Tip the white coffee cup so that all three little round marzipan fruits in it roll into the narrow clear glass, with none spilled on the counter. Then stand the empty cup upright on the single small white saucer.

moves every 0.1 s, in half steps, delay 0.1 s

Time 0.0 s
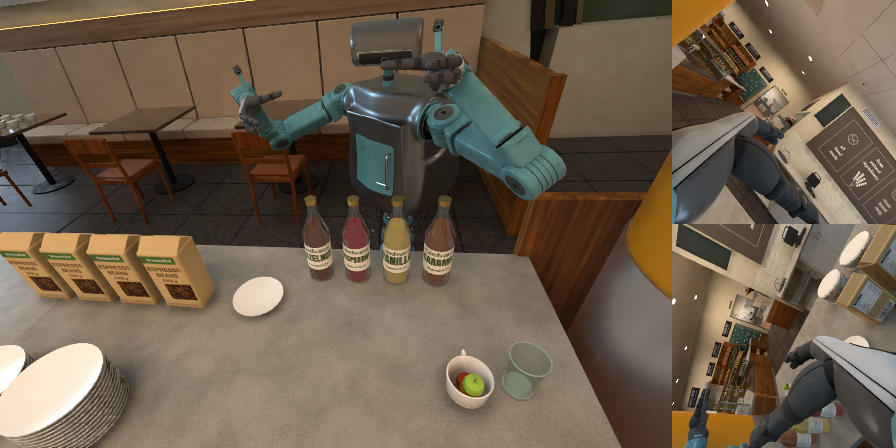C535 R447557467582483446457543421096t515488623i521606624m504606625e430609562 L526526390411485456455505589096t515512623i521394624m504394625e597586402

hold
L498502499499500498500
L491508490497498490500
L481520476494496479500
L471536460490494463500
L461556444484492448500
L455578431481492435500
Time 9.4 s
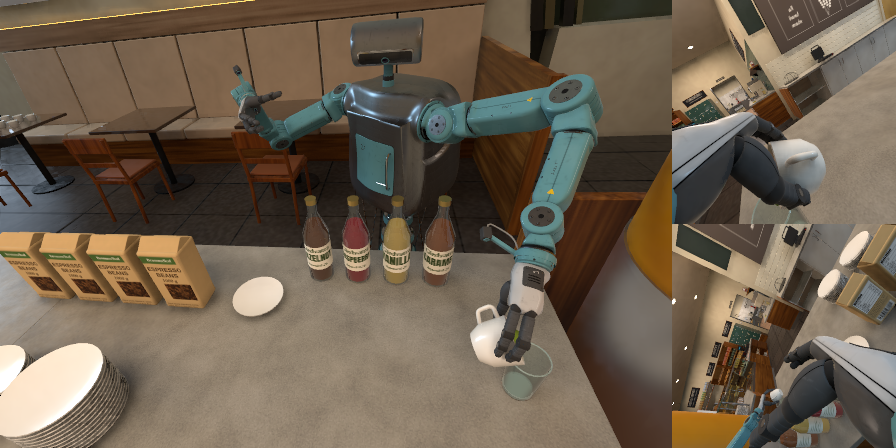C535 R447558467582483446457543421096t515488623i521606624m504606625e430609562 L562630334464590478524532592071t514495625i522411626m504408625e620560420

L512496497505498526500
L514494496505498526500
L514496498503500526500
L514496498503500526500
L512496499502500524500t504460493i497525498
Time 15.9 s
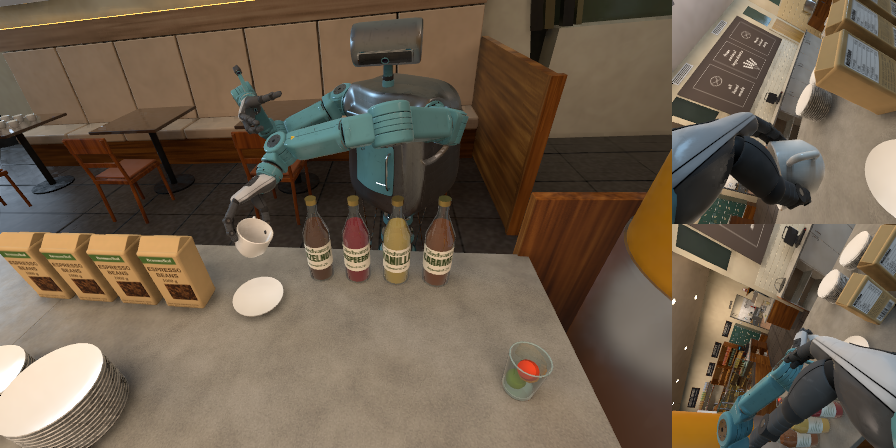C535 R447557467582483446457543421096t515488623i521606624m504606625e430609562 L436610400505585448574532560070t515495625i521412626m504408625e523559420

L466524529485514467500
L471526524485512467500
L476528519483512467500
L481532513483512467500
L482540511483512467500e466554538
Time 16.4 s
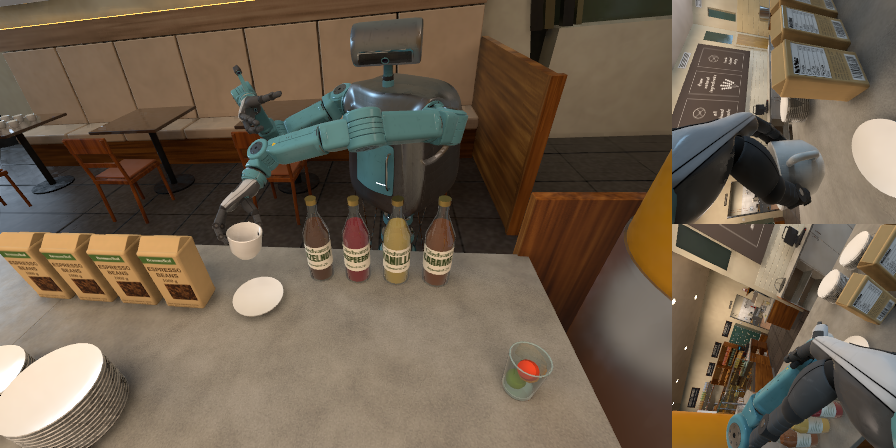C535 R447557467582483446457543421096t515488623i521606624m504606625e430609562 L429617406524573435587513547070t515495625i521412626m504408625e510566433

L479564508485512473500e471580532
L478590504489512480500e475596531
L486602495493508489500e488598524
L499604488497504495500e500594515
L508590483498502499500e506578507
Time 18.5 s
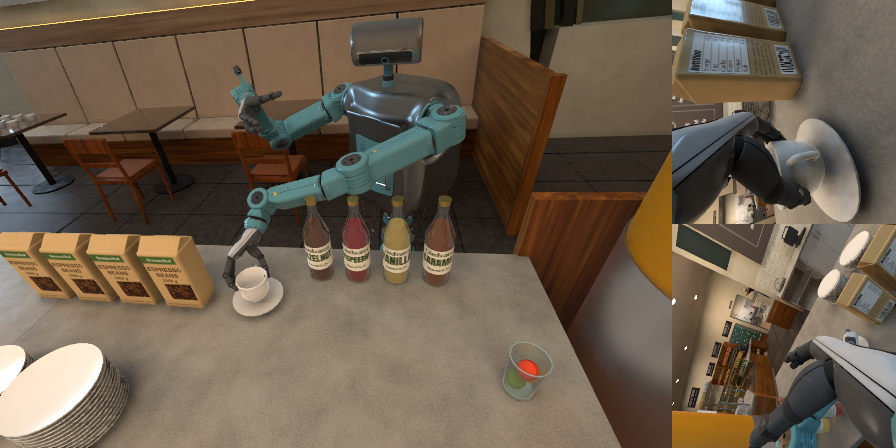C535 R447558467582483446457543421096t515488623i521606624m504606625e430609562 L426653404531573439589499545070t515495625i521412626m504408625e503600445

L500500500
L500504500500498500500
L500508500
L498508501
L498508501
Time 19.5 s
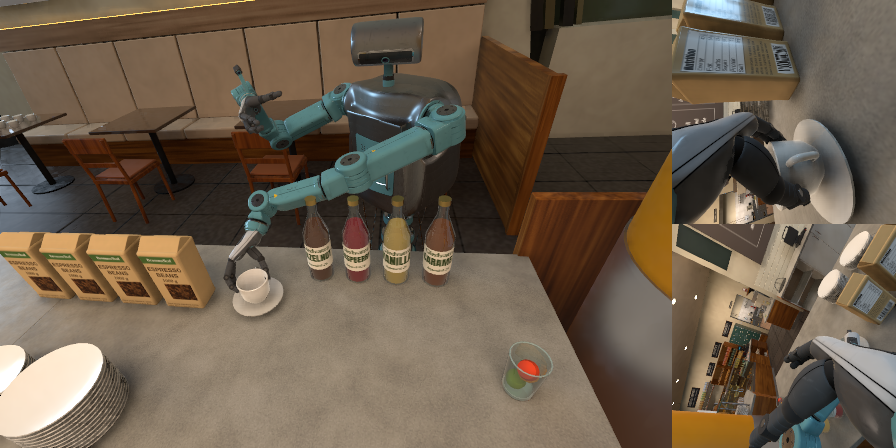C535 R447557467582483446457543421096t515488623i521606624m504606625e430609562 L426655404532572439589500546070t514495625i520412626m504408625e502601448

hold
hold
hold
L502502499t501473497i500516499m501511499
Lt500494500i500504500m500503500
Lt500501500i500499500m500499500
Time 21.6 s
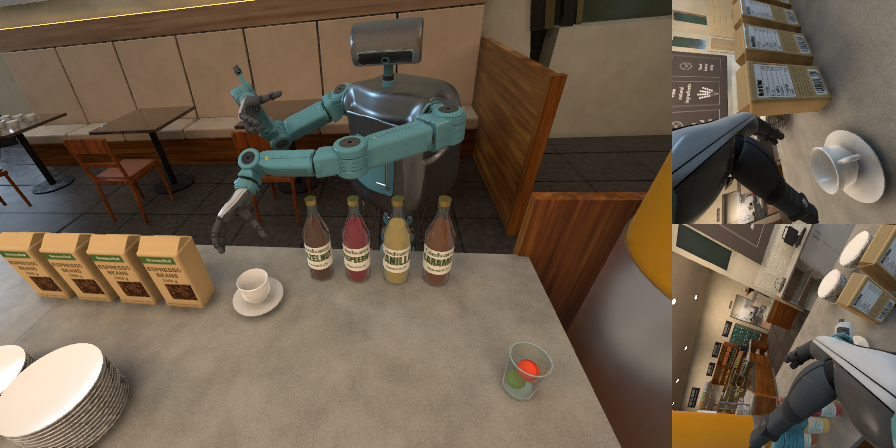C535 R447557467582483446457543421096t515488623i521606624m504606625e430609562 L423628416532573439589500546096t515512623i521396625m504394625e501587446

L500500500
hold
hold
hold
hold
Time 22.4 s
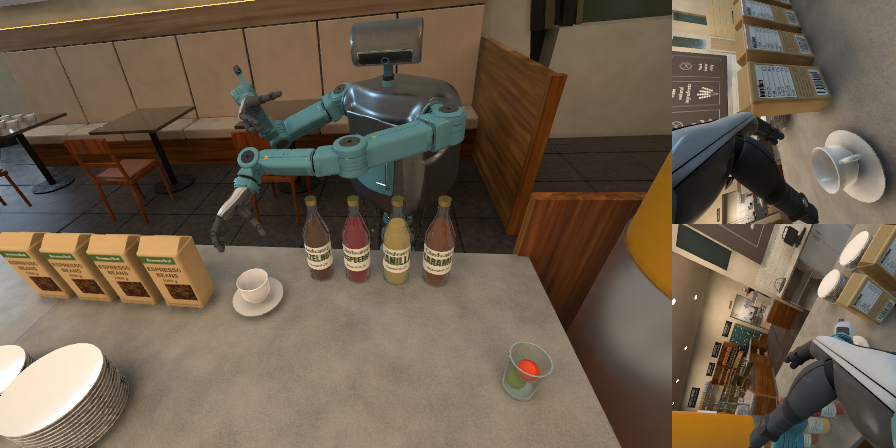C535 R447557467582483446457543421096t515488623i521606624m504606625e430609562 L423628416532573439589499546096t515512623i521396625m504394625e501587446

hold
hold
hold
hold
hold
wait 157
done
